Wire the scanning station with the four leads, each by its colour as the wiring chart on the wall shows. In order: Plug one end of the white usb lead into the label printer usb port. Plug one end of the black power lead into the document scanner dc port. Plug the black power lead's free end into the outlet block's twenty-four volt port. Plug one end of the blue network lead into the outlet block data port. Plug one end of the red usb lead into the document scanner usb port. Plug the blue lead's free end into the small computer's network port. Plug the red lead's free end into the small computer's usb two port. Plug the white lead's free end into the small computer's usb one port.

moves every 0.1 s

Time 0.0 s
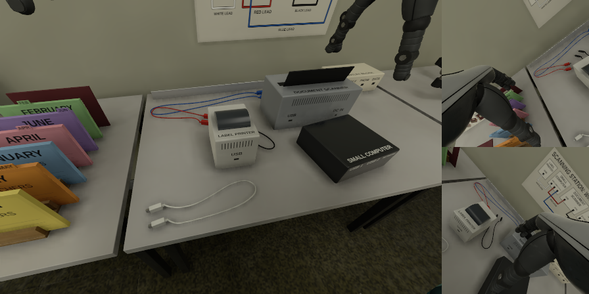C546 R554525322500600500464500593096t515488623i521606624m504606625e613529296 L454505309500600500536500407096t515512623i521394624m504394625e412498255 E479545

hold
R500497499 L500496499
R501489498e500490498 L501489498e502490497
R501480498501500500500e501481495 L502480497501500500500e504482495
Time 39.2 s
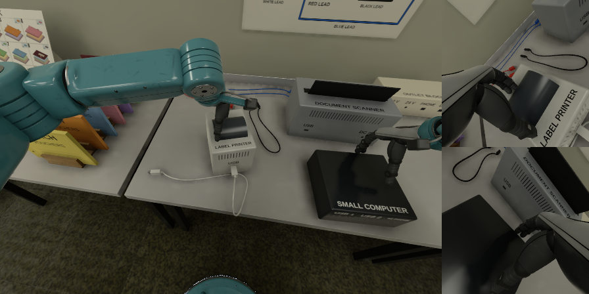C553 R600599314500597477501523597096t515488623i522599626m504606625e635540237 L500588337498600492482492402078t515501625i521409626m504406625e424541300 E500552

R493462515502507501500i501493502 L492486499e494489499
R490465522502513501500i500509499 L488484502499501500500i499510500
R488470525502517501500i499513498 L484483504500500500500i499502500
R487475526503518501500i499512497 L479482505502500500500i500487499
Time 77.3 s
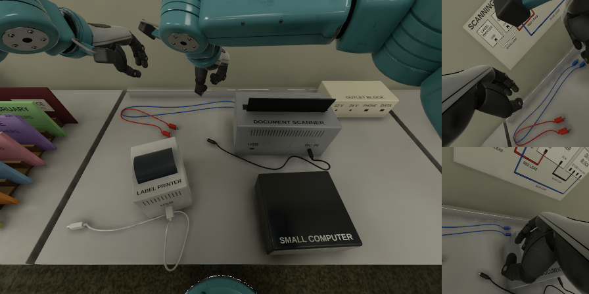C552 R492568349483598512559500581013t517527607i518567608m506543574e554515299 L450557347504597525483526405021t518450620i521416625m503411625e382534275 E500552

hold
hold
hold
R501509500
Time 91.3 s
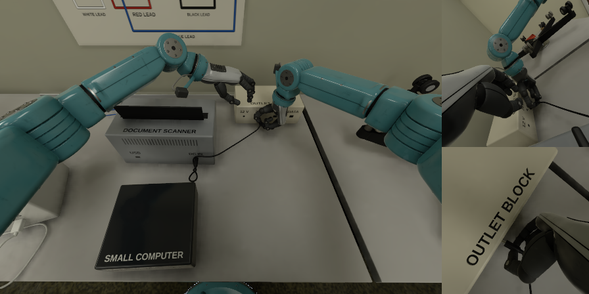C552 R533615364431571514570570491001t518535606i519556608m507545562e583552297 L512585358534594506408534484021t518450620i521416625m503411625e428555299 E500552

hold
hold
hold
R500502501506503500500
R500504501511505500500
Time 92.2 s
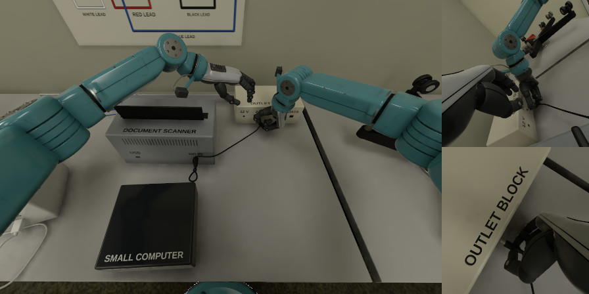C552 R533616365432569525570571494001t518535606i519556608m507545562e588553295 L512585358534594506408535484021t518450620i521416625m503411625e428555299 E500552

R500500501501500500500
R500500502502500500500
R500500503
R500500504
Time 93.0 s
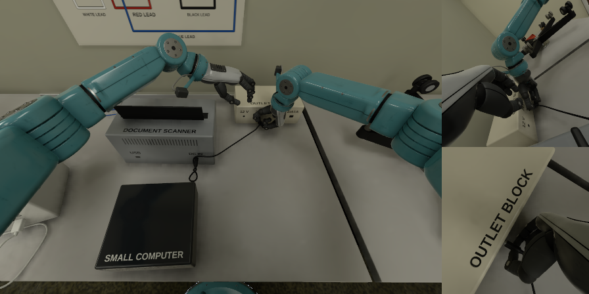C552 R533616367432569526570571495001t517535606i519556608m507545562e587553296 L512585358534594506408534484021t518450620i521416625m503411625e428555299 E500552

Rt503513493i503487492
Rt503515493i503485491
Rt503516492i504484490
hold
hold
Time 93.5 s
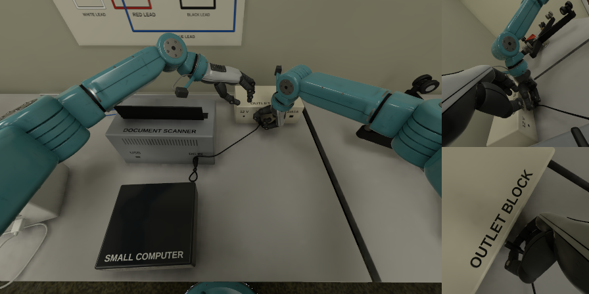C552 R533616367432569526570571495000t517535606i519555608m507545563e587553296 L512585358534594506408534484021t518450620i521416625m503411625e428555299 E500552

R500499505
R500498507
R500498508
R500498508
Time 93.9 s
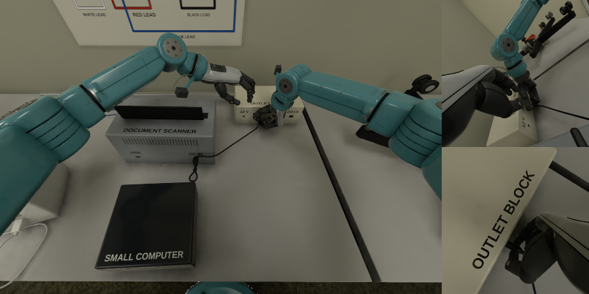C552 R533616368432569526570571495000t517535605i519555608m507545563e585553297 L512585358534594506408534484021t518450620i521416625m503411625e428555299 E500552

R501498508
R501498507
R501498507
hold
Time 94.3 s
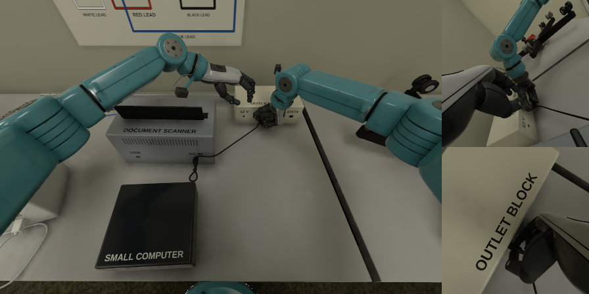C552 R533616369432569526570571495000t516535605i519555608m507545563e584553297 L512585358534594506408535484021t518450620i521416625m503411625e428555299 E500552

hold
R500498504
R501498501
R500499499e503495500
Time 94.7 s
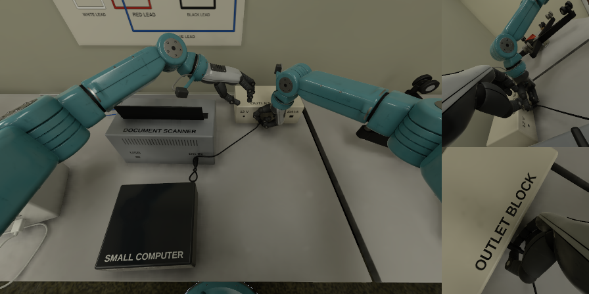C552 R533616369432569526570571495000t517535606i519555608m507545563e585553296 L512585358534594506408534484021t518450620i521416625m503411625e428555299 E500552

R500499498
R500499498
R500499498t503514492i503486490
Rt503515492
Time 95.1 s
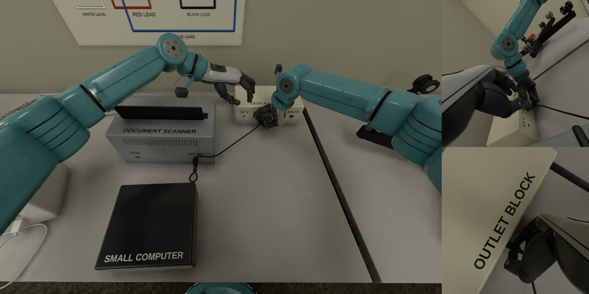C552 R533616368432568526570571496000t518535606i519555608m507545563e586552296 L512586358534594506408534484021t518450620i521416625m503411625e428555299 E500552

Rt503516491i504485489
Rt502516491
hold
Rt501512494i502488493
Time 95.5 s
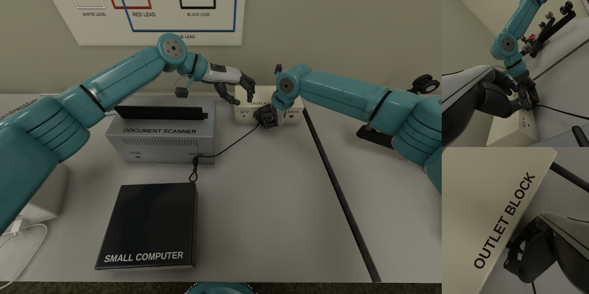C552 R533616368432568526570571496000t519535606i519555607m507545563e586552296 L512586358534594506408534484021t518450620i521416625m503411625e428555299 E500552

Rt501504498i501496498
Rt500499500i499500500
Rt500499500i499501500
Rt500498499i500501499
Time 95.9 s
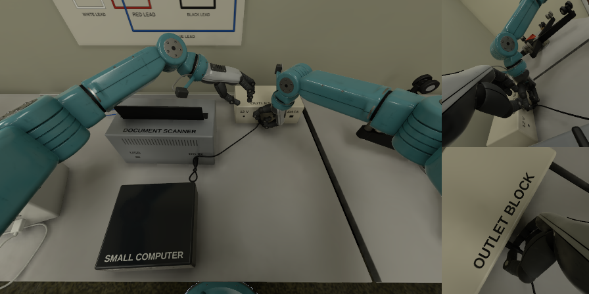C552 R533616368432568526570571496003t519533606i519557608m507545563e586552296 L512586358534594506408534484021t518450620i521416625m503411625e428555299 E500552

Rt500498500i500502499
Rt500494500i499507499m500499502
Rt498492500i498511499m500499506
Rt498494500i498508500m500498507
Rt498499500i499504500m500499507
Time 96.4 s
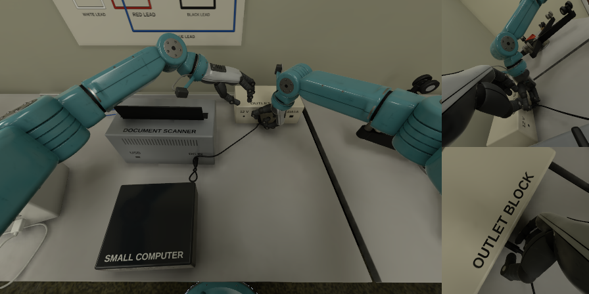C552 R533616368432569526570571496014t518526606i517567607m507544568e586552296 L512586358534594506408534484021t518450620i521416625m503411625e428555299 E500552

Rm500500506
Rt500502500i500499500
R501499499 L499499501500499500500
R505492496m500500501 L494496502500495501500
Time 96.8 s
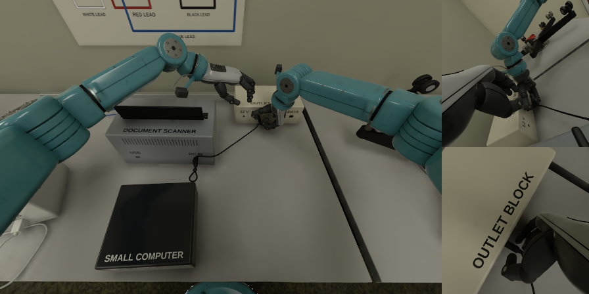C552 R533616368432569526570571496013t517527606i517567607m507543573e587552296 L511585358534594506408534483021t518450620i521416625m503411625e428555299 E500552

R511483493 L488493504500491501500
R513476491499496498500 L484493506500488501500e479490497
R512473491499491495500 L482495507499486501500e478489497
R509475492498487493500 L482497507499485501500e479489496
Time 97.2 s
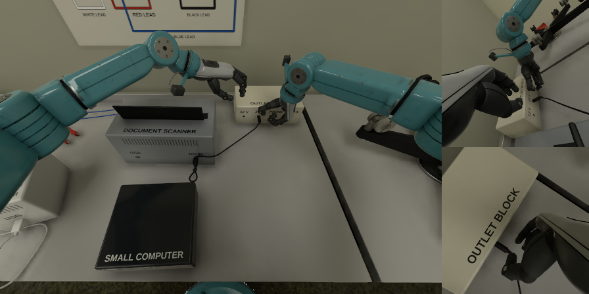C552 R538607364433571522573569499012t517528606i517566607m507543574e593547294 L505583360531594511411533468021t518450620i521416625m503411625e420551298 E500552

R507479494498485492500 L483499506499485501500
R505481495498484491500 L484498506500485501500
R504483496499483490500 L485499506500485502500
R503483497499483491500 L486498506499485502500
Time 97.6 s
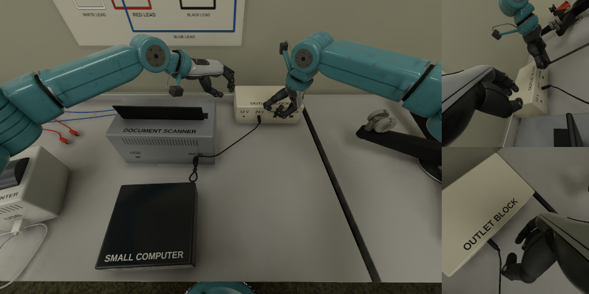C552 R541599361440580505579559516012t517528606i517566607m507543574e592541295 L498582363526595517420531449021t518450620i521416625m503411625e412547296 E500552

R502484496500484491500 L486499506499485501500
R502485496501484491500 L487500505499485501500
R502486496501484490500 L487500505499484501500
R502486497502484490500 L488499505499484501500
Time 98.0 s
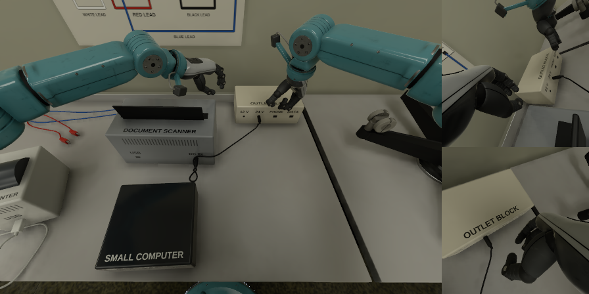C552 R542593359452587493580548535012t517528606i517566607m507543574e591536296 L492582366520596520433529432021t518450620i521416625m503411625e409544295 E500552

R502486496503484491500 L487500505498485501500
R502486496503483492500 L487500505498485501500e499495500
R502486496503483492500 L488500506499485501500
R502487496504484492500e503487498 L488500506499484501500
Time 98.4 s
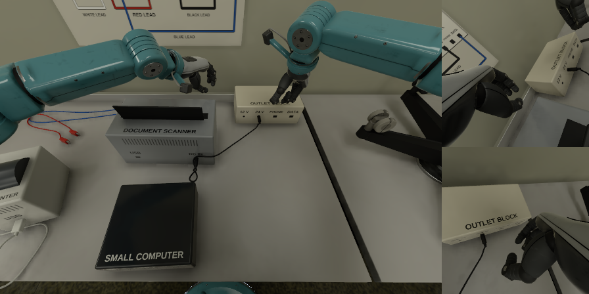C552 R543587357466593487574536557012t517528606i517566607m507543574e591532295 L486582368514596522449526418021t518450620i521416625m503411625e408542295 E500552

R501487496505484492500 L488500505499484501500
R501487496505484492500 L489500505499485501500
R501487496505484492500 L489500505499485501500
R502487495506484493500 L488501506498485501500
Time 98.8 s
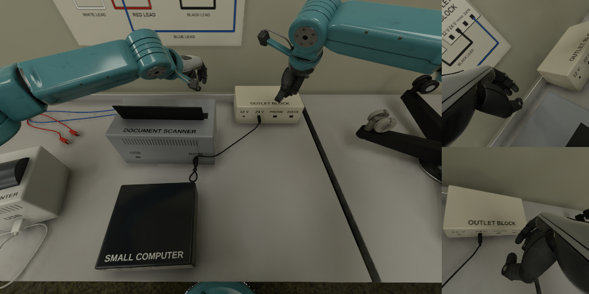C552 R544581355481597487562522575012t517528606i517566607m507543574e594528294 L481582370508597523469524408021t518450620i521416625m503411625e409543295 E500552

R502488495507484494500 L487501506498485501500
R501488495507484494500 L488500506499485500500
R502487495507484494500 L488501505499485500500
R502486494507483495500 L487501506498484500500e507496503
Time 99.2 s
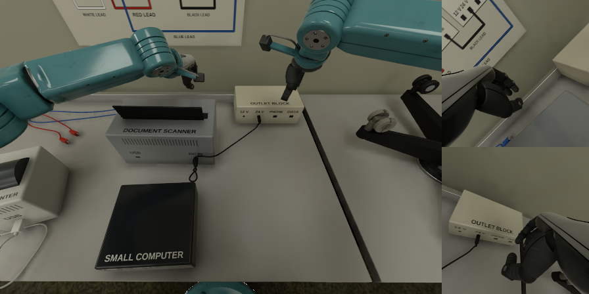C552 R546576354492600494544509590012t517528606i517566607m507543574e599525291 L476583373503598522491522403021t518450620i521416625m503411625e411543296 E500552

R502486494508483496500 L487501506498484501500
R503487494508484496500e517494487 L487501506499485501500
R503486494508484496500e517493486 L485503506499485500500
R503485494509484497500 L485503507498485500500
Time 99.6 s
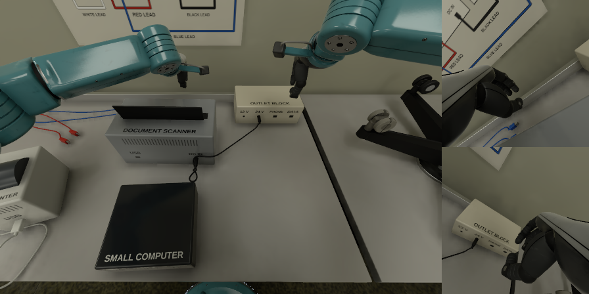C552 R547570351498600505520495598012t517528606i517566607m507543574e606522285 L469583375498598520513520403021t518450620i521416625m503411625e414542297 E500552

R503484494509484498500 L484503507498485500500
R504483493509484498500 L483504507499485500500
R504481493509484499500 L482506508499485500500
R505480492508484500500 L483509508499486500500
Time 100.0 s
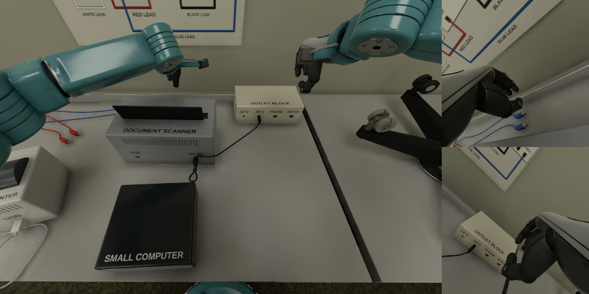C552 R548562349498598519496481598012t517528606i517566607m507543574e614523278 L462585378494599516534517408021t518450620i521416625m503411625e418542298 E500552

R505480492508485500500 L486511506499488500500
R503487495505491500500 L492508503499493500500
hold
L499500501
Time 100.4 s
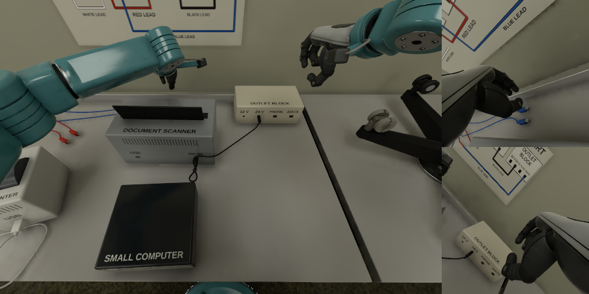C552 R550557347495596526483474595012t517528606i517566607m507543574e619523273 L458588380493599514545516412021t518450620i521416625m503411625e420544299 E500552

R500500500500500500500
B500501500
B499505498
B498512496
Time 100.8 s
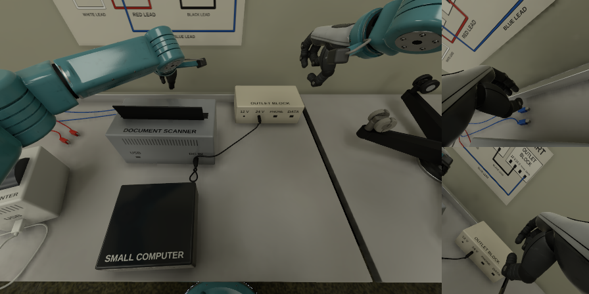C552 R550557347495596526483474595012t517528606i517566607m507543574e618523272 L458588380493599514545516412021t518450620i521416625m503411625e420544299 E500552

B497520493
B496528490
B495536487
B493543484
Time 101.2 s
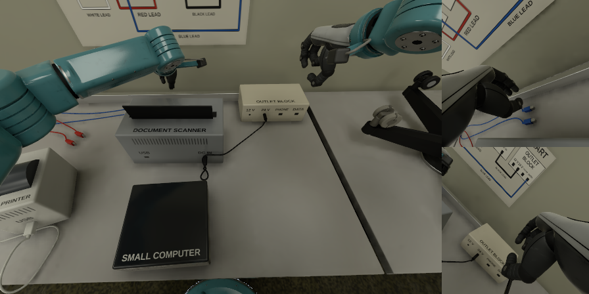C552 R550557347495596526483474595012t517528606i517566607m507543574e618523273 L458588380492599514545516412021t518450620i521416625m503411625e420544299 E500552

B492549482
B492555480
B492560478
B491564477
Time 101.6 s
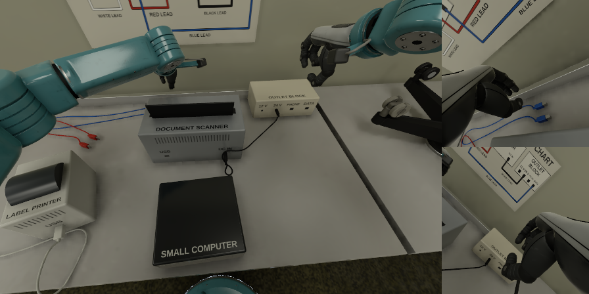C552 R550557347495596526483474595012t517528606i517566607m507543574e619523273 L458588380493599514545516412021t518450620i521416625m503411625e420544299 E500552

B491566476
B491568475
B490569475
B490569475
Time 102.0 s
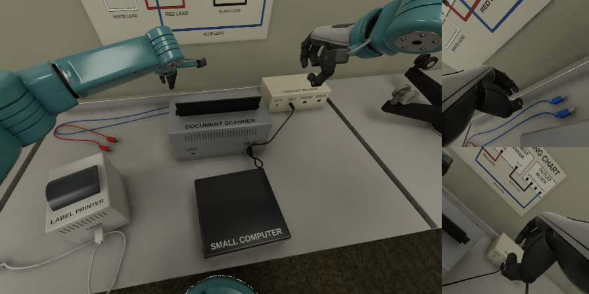C552 R550557347495596526483474595012t517528606i517566607m507543574e619523272 L458588380493599514545516412021t518450620i521416625m503411625e420544299 E500552

B491567476
B491565476
B491562477
B492558479
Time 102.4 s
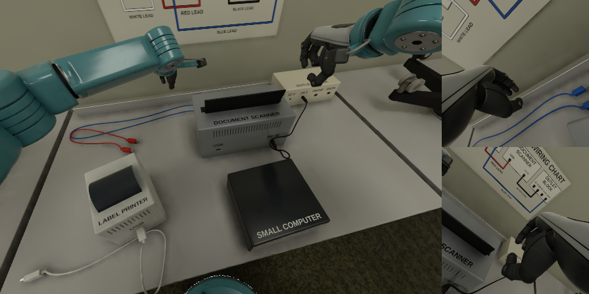C552 R550557347495596526483474595012t517528606i517566607m507543574e619523273 L458588380493599514545516412021t518450620i521416625m503411625e420544299 E500552

B492553481
B493547483
B494540485
B495533488
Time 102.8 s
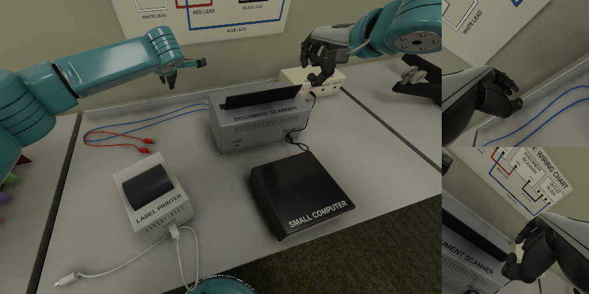C552 R550557347495596526483474595012t517528606i517566607m507543574e619523273 L458588380493599514545516412021t518450620i521416625m503411625e421544299 E500552

B496525491
B497517494
B499509496
hold
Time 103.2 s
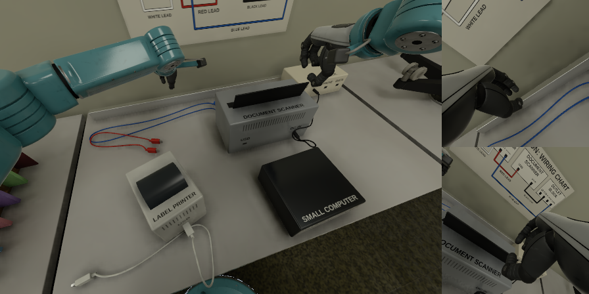C552 R550557347496596526483474595012t517528606i517566607m507543574e619523273 L458588380493599514545516412021t518450620i521416625m503411625e420544299 E500552

hold
hold
hold
hold
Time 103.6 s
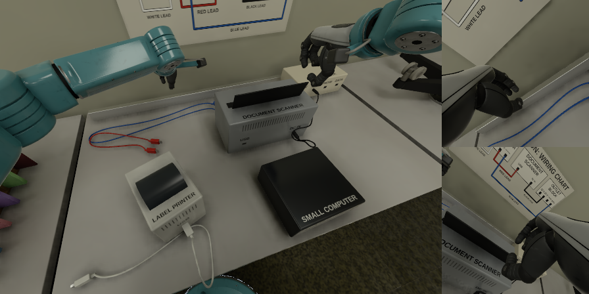C552 R550557347495596526483474595012t517528606i517566607m507543574e619523273 L458588380493599514545516412021t518450620i521416625m503411625e420544299 E500552

hold
L502511499
L503522499500499500500
L502531500
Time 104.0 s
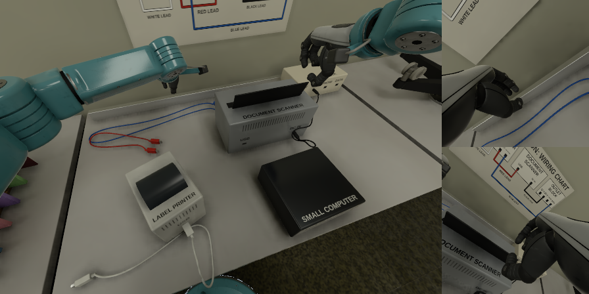C552 R550557347495596526483474595012t517528606i517566607m507543574e619523273 L459594380493599514545516412021t518450620i521416625m503411625e421546299 E500552

L501534501
L500532500
L500526499
L501515499
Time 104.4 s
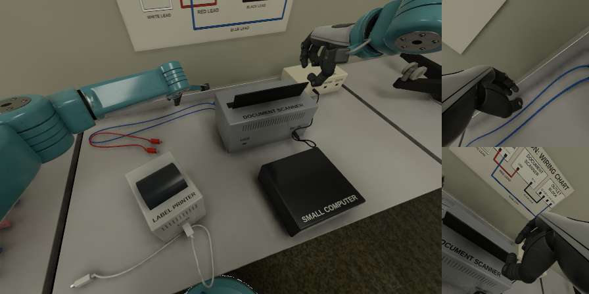C552 R550557347495597526483474595012t517528606i517566607m507543574e619523273 L459605380493599514545516412021t518450620i521416625m503411625e423553298 E500552

L500505500
hold
hold
Li500496500m501501500
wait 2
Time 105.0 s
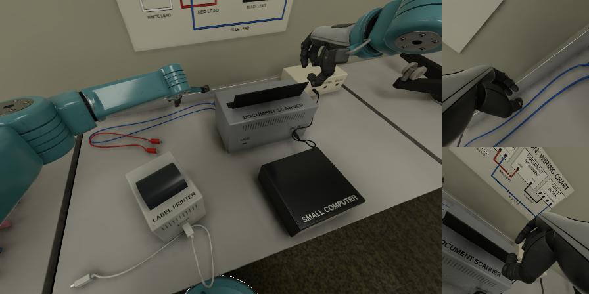C552 R550557347495596526483474595012t517528606i517566607m507543574e619523273 L459607380493599514545516412022t518450620i521413625m504411625e423554298 E500552

hold
hold
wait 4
L501512501500499500500e505503501
L501524502500497499500e510508500
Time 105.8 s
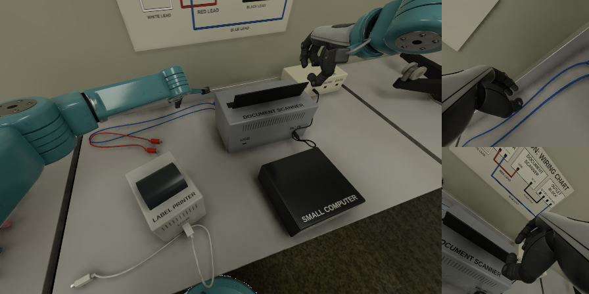C552 R550557347495596526483474595012t517528606i517566607m507543574e619523273 L459610380493599514546516413023t518450620i521412625m504411625e424554298 E500552

L501529502499497499500
L500526501
L500522500500499500500
L499515500
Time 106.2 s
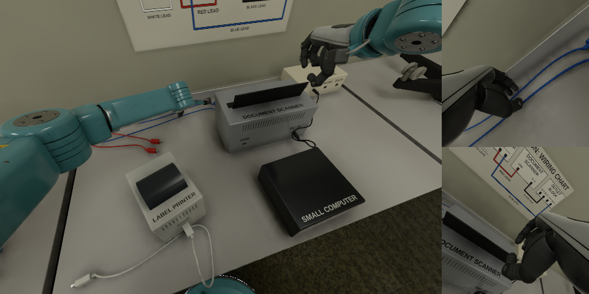C552 R550557347495597526483474595012t517528606i517566607m507543574e619523273 L459620381493599513549515414023t518450620i521412625m504411625e428559298 E500552

L496508499
L491503498500501500500
L485502496500502500500
L480502494500503500500
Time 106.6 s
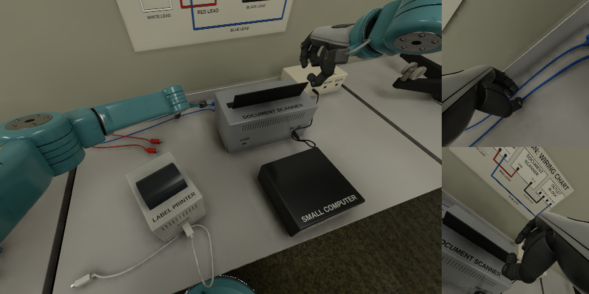C552 R550557347495596526483474595012t517528606i517566607m507543574e619523273 L456621380493599514548515413022t518449619i522412625m504412625e425560297 E500552

L475502493500504500500
L472502492499504500500
L471502491499504500500e469495491
L471502491499504500500
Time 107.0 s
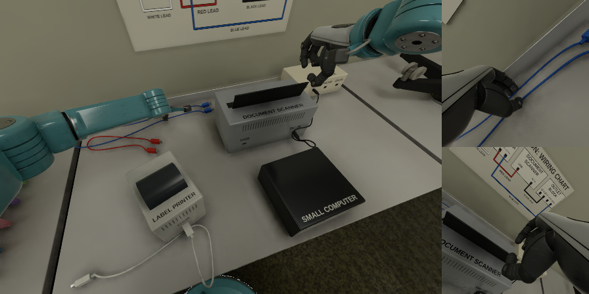C552 R550557347495596526483474595012t517528606i517566607m507543574e619523273 L444621376494599514541516410021t518448619i522412625m504412625e412559293 E500552

L470502491499504500500
L470501491499504500500
L473501492499504500500
L477502494499503500500
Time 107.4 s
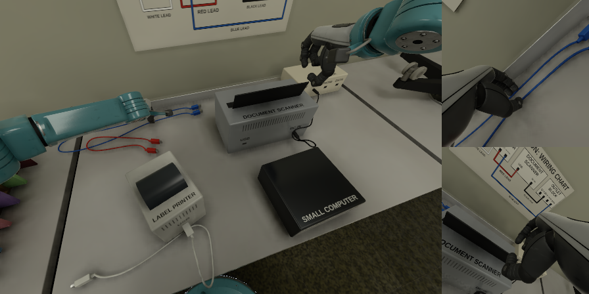C552 R550557347495596526483474595012t517528606i517566607m507543574e619523273 L433621373495599514536515408022t518448619i522412625m504412625e401558288 E500552

L483502495500502500500
L488502496
L493502498499501500500
hold
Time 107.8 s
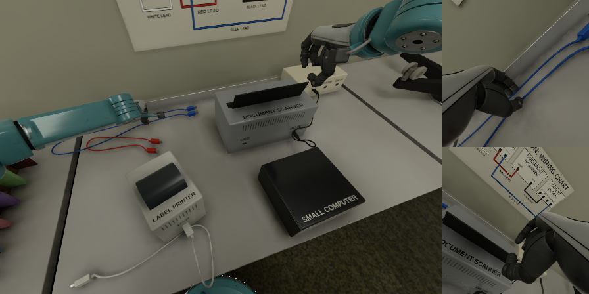C552 R550557347495596526483474595012t517528606i517566607m507543574e619523273 L429621372495599515534515407021t518448619i522412625m504412625e397557285 E500552

hold
hold
L498502499506499502500
L499503498512499504500e496506495
L499503497514500505500t499501501
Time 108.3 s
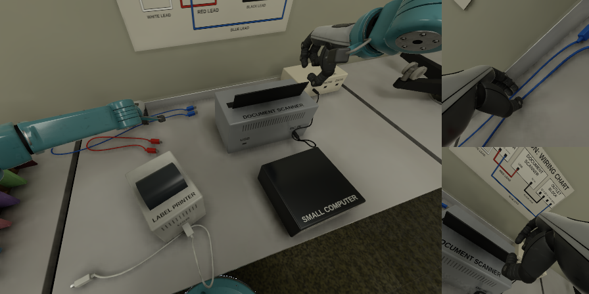C552 R550557347495596526483474595012t517528606i517566607m507543574e619523273 L429621372492597523534524409021t518448619i521412625m504412625e396559284 E500552

L497503498512500505500
L500500500499500500500t498501501
hold
Lt498502500
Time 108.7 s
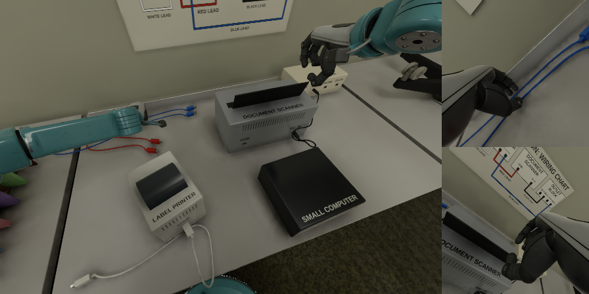C552 R550557347495596526483474595012t517528606i517566607m507543574e619523273 L428621372490596527533529410021t517447619i521412625m504412625e395559283 E500552

Lt499502501
Lt501502500
Lt502502500
L496501499503500501500t503501499
L490502497507500502500t503500499
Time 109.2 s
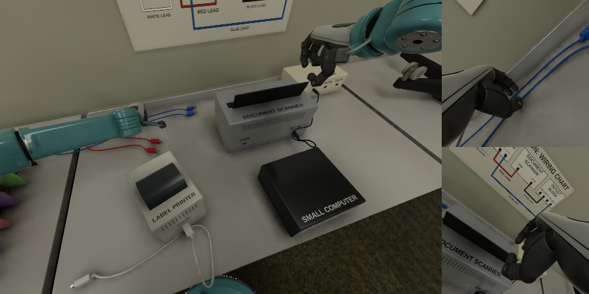C552 R550557347495596526483474595012t517528606i517566607m507543574e619523273 L428621371490595528533530410022t518449619i521412625m504412625e395560283 E500552

L484502496507500502500t501499500
L481502495t499500501
L480501495t497500502
L480501495t495500502
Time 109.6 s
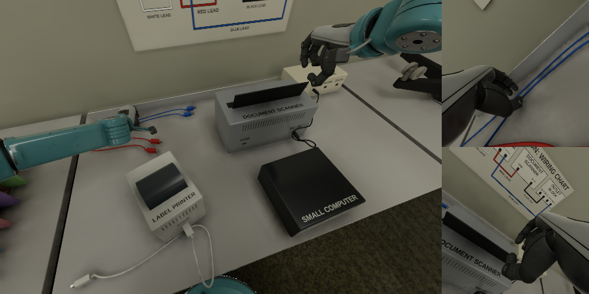C552 R550557347495596526483474595012t517528606i517566607m507543574e619523273 L419622369488593534532536413020t519447618i521412625m504412625e390560278 E500552

L483501496t494500501
L487501497t494502501
L495496498t496505501e496494499
L503489500t500507502
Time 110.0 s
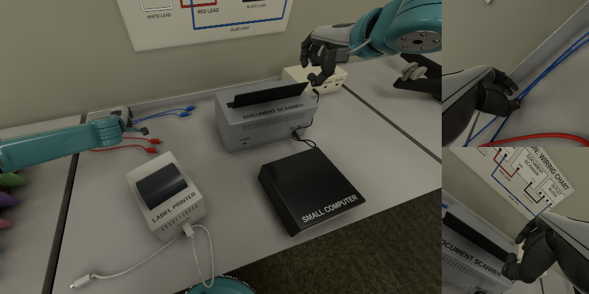C552 R550557347495597526483474595012t517528606i517566607m507543574e619523273 L416621368488593534532536412021t513448619i521412625m504412625e387559276 E500552

L515482504t503506502
L527480505500501499500t504501501
L537480507501502497500t503498500
L544482508502504495500e516497515
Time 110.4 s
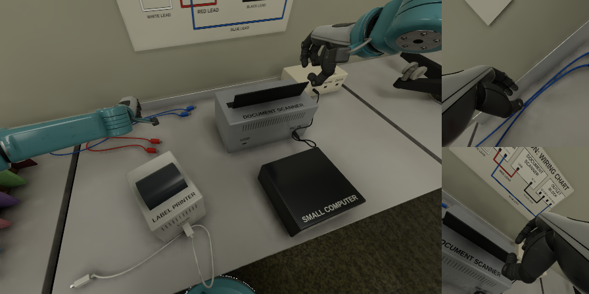C552 R550557347495596526483474595012t517528606i517566607m507543574e619523273 L428612371492593535531536412024t517450621i521412625m504412625e390557279 E500552

L547485509502506494500e517497516
L547488509501506493500e518499515
L543492508501505493500e519502514
L539493507501504495500
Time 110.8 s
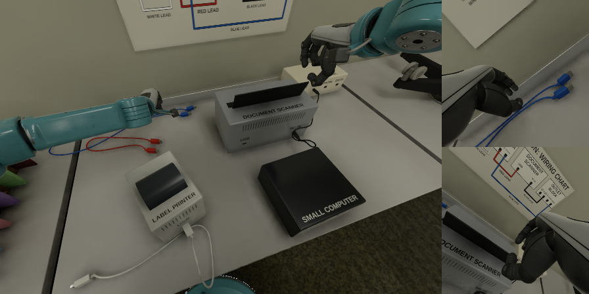C552 R550557347495597526483474595012t517528606i517566607m507543574e619523273 L447608374503593537528535410023t517449620i521412625m504412625e398557286 E500552

L532496506501503497500
L526500505500502498500
L517502503
hold
